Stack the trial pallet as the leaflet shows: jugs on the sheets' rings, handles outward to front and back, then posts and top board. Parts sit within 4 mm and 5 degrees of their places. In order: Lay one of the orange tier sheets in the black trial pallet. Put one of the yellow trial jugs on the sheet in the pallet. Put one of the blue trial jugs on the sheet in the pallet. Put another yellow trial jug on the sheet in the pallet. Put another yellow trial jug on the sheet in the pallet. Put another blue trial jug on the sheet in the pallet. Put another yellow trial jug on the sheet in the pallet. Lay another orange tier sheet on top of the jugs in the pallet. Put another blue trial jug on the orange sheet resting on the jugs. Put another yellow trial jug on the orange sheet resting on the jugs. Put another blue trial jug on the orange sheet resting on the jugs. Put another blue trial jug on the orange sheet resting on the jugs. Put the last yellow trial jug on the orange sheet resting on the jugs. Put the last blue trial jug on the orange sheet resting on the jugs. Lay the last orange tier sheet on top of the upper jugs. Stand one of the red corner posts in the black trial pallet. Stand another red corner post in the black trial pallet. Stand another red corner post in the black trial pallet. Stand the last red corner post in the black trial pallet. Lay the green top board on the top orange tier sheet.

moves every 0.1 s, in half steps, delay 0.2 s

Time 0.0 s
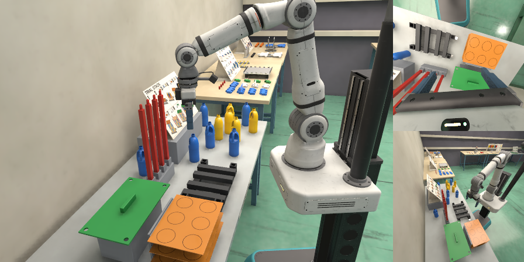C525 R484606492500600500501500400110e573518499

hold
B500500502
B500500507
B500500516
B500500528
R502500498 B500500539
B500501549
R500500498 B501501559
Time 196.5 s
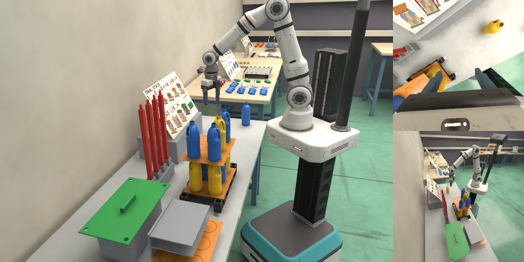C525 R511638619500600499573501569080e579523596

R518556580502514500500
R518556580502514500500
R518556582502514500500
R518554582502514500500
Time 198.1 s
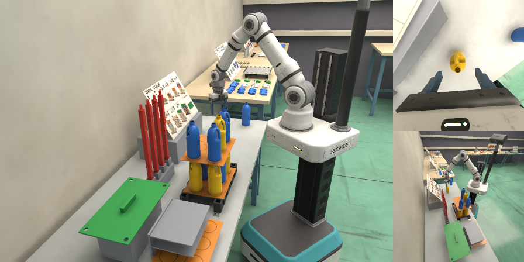C525 R523671668500600499588500547080e565541628

R496512500500498500500
R496524502500496500500
R496532502502494500500
R496544502500494500500
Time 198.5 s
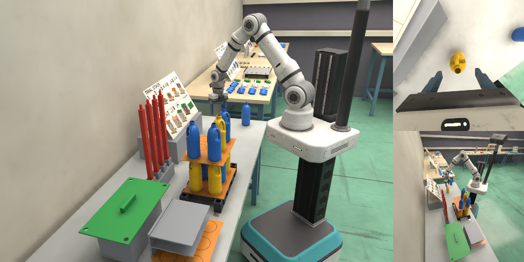C525 R522672668500600499588500547080e564541628

R496550500500494500500
R498556500500494500500
R500556500500494500500
R502548500
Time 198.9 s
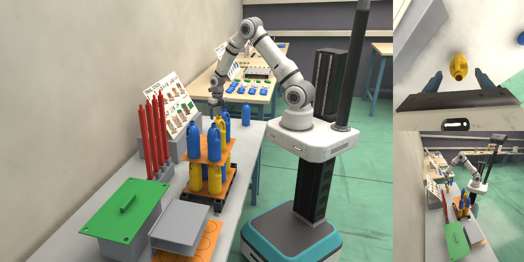C525 R521681668500600499586500551080e560546632

R502538500
R500526498
R500518500
R500508500
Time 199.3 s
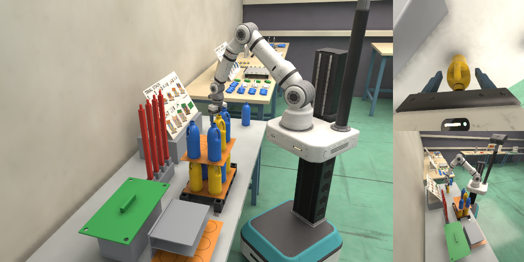C525 R522691668501600499585500553080e556553636

hold
hold
R500500500500498500496
hold
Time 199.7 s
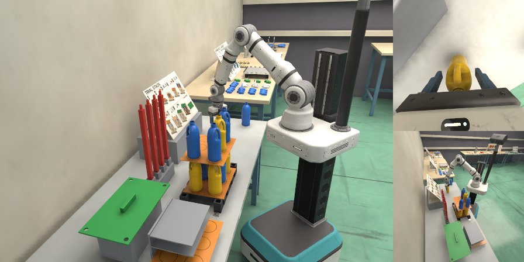C525 R522693668500600499585500553080e555554637

hold
R500500500500500500496
hold
R500500500500500500496
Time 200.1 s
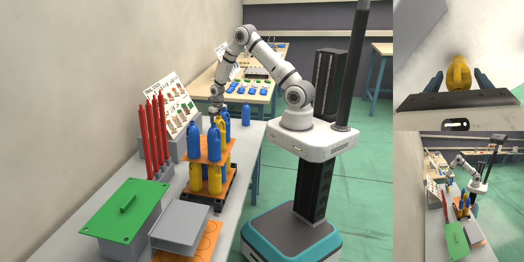C525 R522693668500600499584500554072e555554637

hold
R500500500500500500496
hold
R500500500500500500496
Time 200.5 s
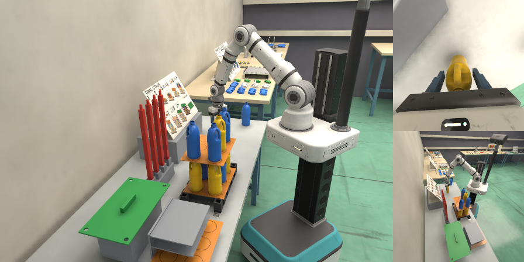C525 R522693668500600499584500554064e555554637

hold
R500498500500500500496
hold
R500500500500500500496
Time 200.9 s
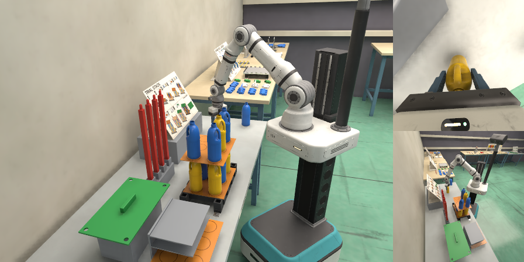C525 R522693668500600499584500554057e555554637

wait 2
R500498500500500500496
hold
R500500500500500500506
hold
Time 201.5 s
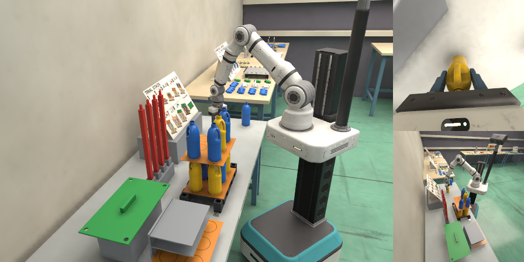C525 R521693668500600499584500554055e555554637

hold
R500490500500500500506
R500478500
R500464500
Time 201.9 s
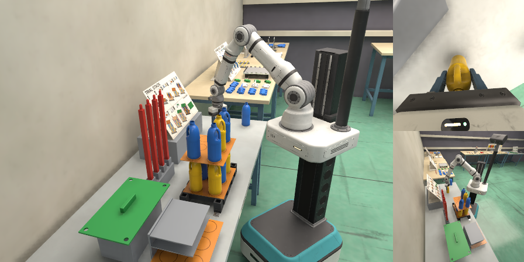C525 R521693668501600499584500554054e556554636

R500452498
R500432498
R500418496
R500406496
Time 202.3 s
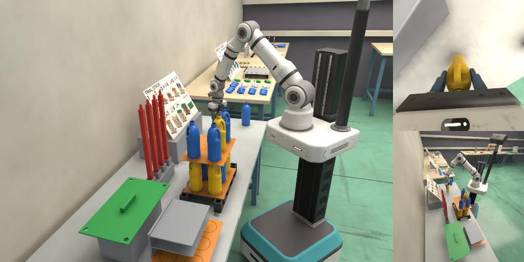C525 R521685668500600499584500554054e558550634

R500400496
R498400488500500500500
R496404476
R492410460
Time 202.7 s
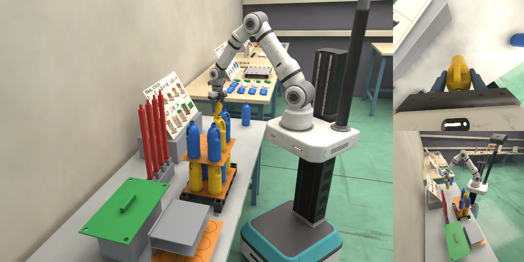C525 R521665667500600500584500554054e566539626

R488416448500498500500
R486432432500494500500
R486448418498488500500
R486460410498484500500
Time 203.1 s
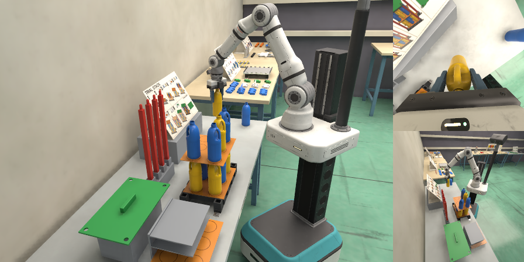C525 R520647658500600500584500555054e574530615

R488464408498482500500
R488464406500482500500
R486464404500482500500
R486466402498482500500
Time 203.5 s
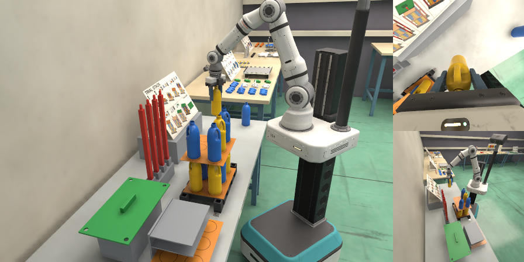C525 R517639640500600500577500564054e579524603

R488468402498482500500
R488468406498484500500
R484468406498482500500
R480470406498482500500
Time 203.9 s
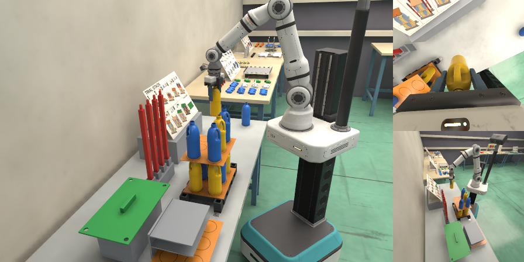C525 R514632620500600500568500573054e585521593

R478474404500482500500
R474482404500482500500
R470490404498482500500
R464494404498482500500
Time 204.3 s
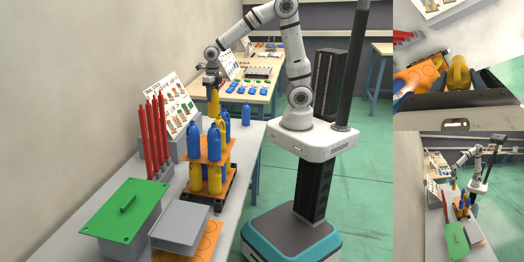C525 R511626600500600501558499581054e589519587

R464494404498482500500
R466492402498482500500
R466492402498482500500
R468490400500484500500
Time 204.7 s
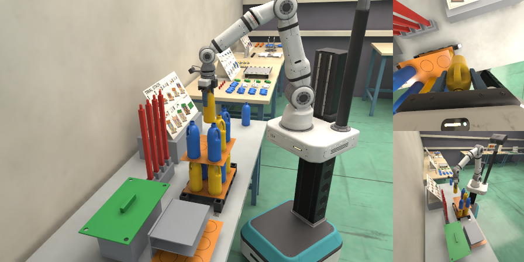C525 R504624580500600500547500588054e585520582

R470492400500486500500
R470500402498488500500
R470514410498492500500
R474532428
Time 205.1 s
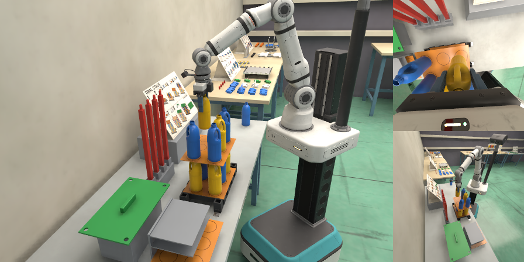C525 R497623557501600500536499593054e578523575

R480544450
R488548474
R494546490
R498536498
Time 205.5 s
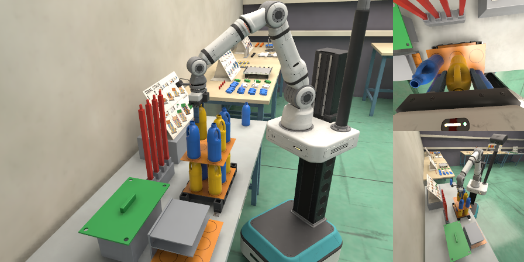C525 R493631546501600500535500594054e570527569

R500524502
hold
hold
R500500500
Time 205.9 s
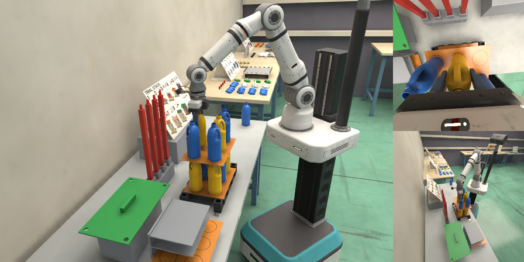C525 R492636545501600500535500594054e567528569

hold
hold
R500502498
R500508498
R500512498
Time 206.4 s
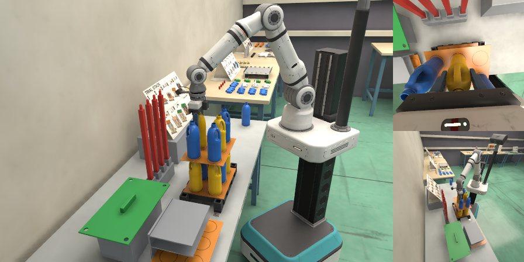C525 R492636545500600500535500594054e567528569

R500514498500498500500
R500510500
R500508500500500502516
hold
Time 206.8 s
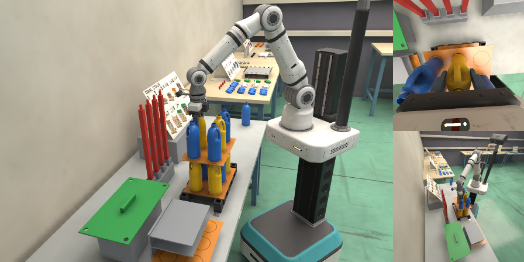C525 R492639545501600500534500594054e566529568

R502504500500500500500
hold
hold
hold
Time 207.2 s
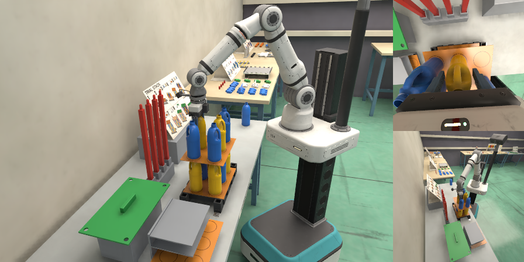C525 R492640545500600500534500594070e566529568

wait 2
R500490502
R500478502
R502458500
R502442500
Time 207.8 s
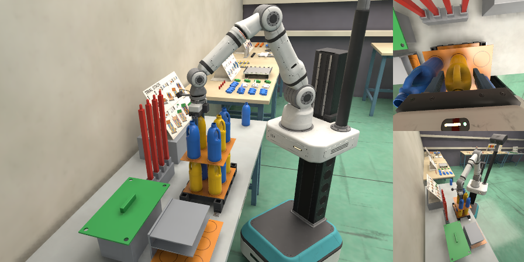C525 R492639545500600500534500594070e566529568

R502424502
R504416512
R516424532500506500500
R528442556500510500510
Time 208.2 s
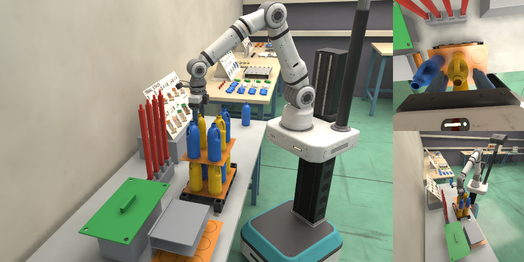C525 R493628545500600500534500594070e571526570

R536464576500516500500
R540482586500520498500
R540498592500522498500
R538508594500520500500
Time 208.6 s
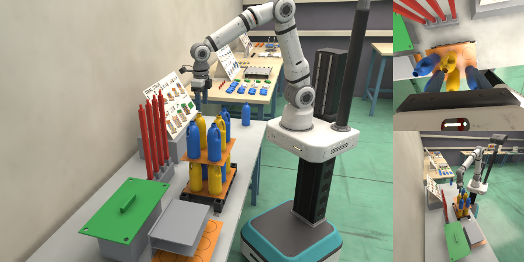C525 R497615556500600500540501592070e581521575

R536512596502520500500
R534514596502522500500
R534514598502522500500
R536514598500522500500
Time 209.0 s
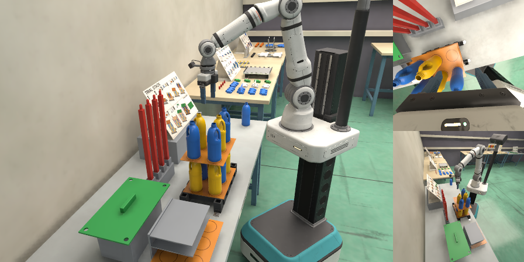C525 R506616577500600499555501583080e591518582

R538516598502520498500
R540520594502520498500
R540528590502522500500
R544534588502522500500
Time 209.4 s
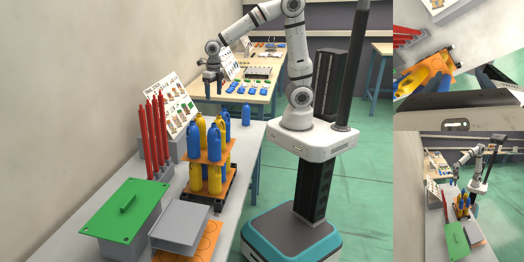C525 R513619595500600499566501575080e595518585

R546536588502522500500
R548536588500520500500
R548536588500520500500
R548536588502520498500
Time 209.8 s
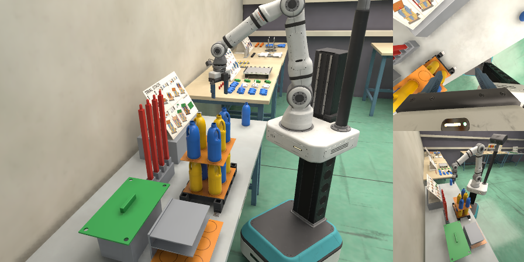C525 R523626616500600499578501562080e596518589

R544536588502522498500
R540538588502522500500
R538538588502522500500
R540538586502520500500
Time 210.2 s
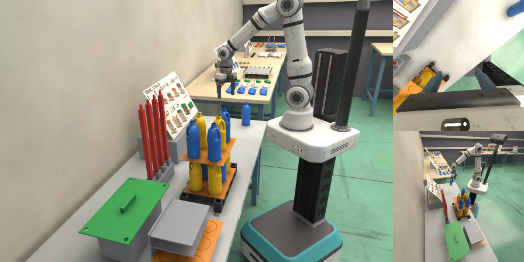C525 R531633631500600499586500552080e595518593

R540536588502520498500
R540536588502522498500
R542534590502522500500
R544534588502520500500
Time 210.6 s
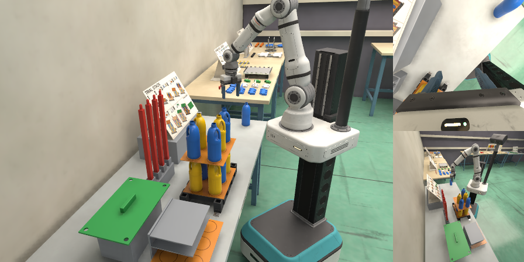C525 R541641652500600499593500536080e590521605

R544534588502520500500
R542536588500522500500
R544538590500522500500
R546540590502520498500
